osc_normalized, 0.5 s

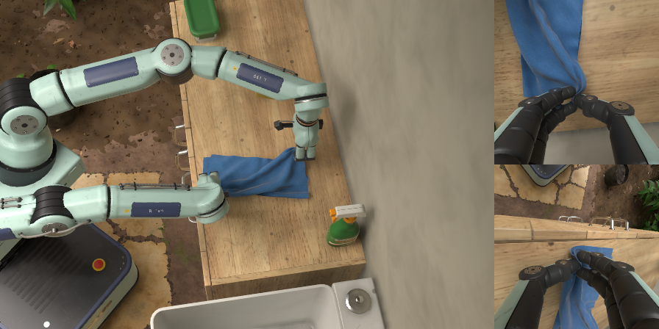R 503 421 850, -30 39 -87, -64 59 48, 0, tips 0 -6 173, 15 9 176, -15 9 176. L 638 669 889, 0 0 -100, -67 75 0, 0, tips 0 6 173, 15 -10 176, -15 -10 177. Camera 1002 -119 2509, -25 36 -90, 81 59 1

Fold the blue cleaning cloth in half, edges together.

[-0.067, 0.055, -0.001, 0.000, 0.000, 0.000, 1.00, 0.000, 0.000, 0.000, 0.000, 0.000, 0.000, 0.000, 0.000, 0.000, 0.012, -0.015, 0.102, 0.003, -0.003, 0.024, 1.00, 0.000, 0.000, 0.000, 0.000, 0.000, 0.000, 0.000, 0.000, 0.000]
